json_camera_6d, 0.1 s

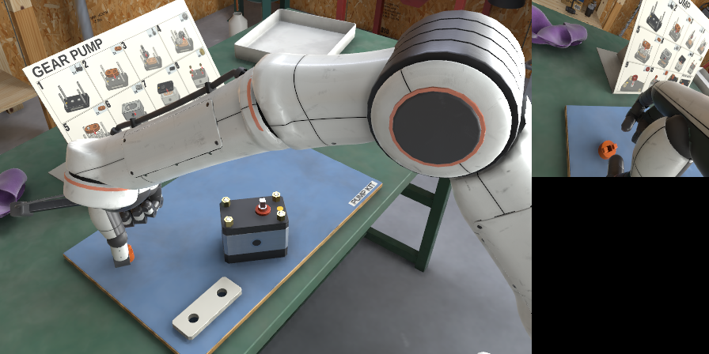R -245 110 883, 0 77 64, -21 -63 75, 26, tips 23 34 155, 24 99 156, 9 62 105, -14 57 93, -30 55 85. Base. Camera 708, 0 -77 -64
{"arm": {"position": [-0.245, 0.110, 0.883], "rotation": [-0.979, 0.131, -0.158, -0.205, -0.627, 0.751], "gripper": 0.026, "thumb": [0.023, 0.034, 0.155], "index": [0.024, 0.099, 0.156], "middle": [0.009, 0.062, 0.105], "ring": [-0.014, 0.057, 0.093], "little": [-0.030, 0.055, 0.085]}, "base": [0.000, 0.000, 0.000]}

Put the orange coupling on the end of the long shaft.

{"arm": {"position": [-0.244, 0.116, 0.889], "rotation": [-0.979, 0.131, -0.158, -0.205, -0.627, 0.751], "gripper": 0.026, "thumb": [0.024, 0.034, 0.155], "index": [0.023, 0.099, 0.156], "middle": [0.009, 0.061, 0.105], "ring": [-0.014, 0.057, 0.093], "little": [-0.030, 0.055, 0.084]}, "base": [0.000, 0.000, 0.000]}
